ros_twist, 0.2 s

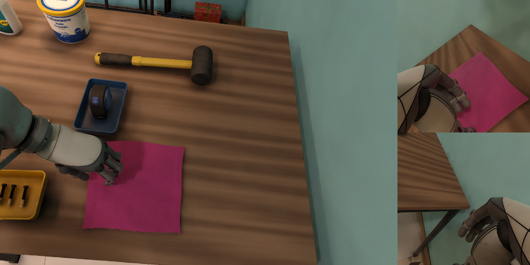R 412 24 942, 0 0 -100, 100 1 0, 44, tips 14 21 134, 25 81 135, 6 81 135, -11 81 131. L 469 432 836, 2 -5 -100, -73 68 -5, 32, tips 15 -27 134, 25 -75 136, 6 -75 135, -11 -75 132. Camera 459 176 1414, 38 30 -87, 75 -66 9

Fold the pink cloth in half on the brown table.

right_twist: {linear: {x: 0.000, y: 0.000, z: 0.000}, angular: {x: 0.00, y: 0.00, z: 0.00}}
right_gripper: {position: 0.043}
right_thumb: {thumb_x: 0.000, thumb_y: 0.000, thumb_z: 0.000}
right_index: {index_x: 0.000, index_y: 0.000, index_z: 0.000}
right_middle: {middle_x: 0.000, middle_y: 0.000, middle_z: 0.000}
right_ring: {ring_x: 0.000, ring_y: 0.000, ring_z: 0.000}
left_twist: {linear: {x: 0.001, y: -0.002, z: -0.028}, angular: {x: 0.00, y: 0.00, z: 0.00}}
left_gripper: {position: 0.032}
left_thumb: {thumb_x: 0.000, thumb_y: 0.000, thumb_z: 0.000}
left_index: {index_x: 0.000, index_y: 0.000, index_z: 0.000}
left_middle: {middle_x: 0.000, middle_y: 0.000, middle_z: 0.000}
left_ring: {ring_x: 0.000, ring_y: 0.000, ring_z: 0.000}
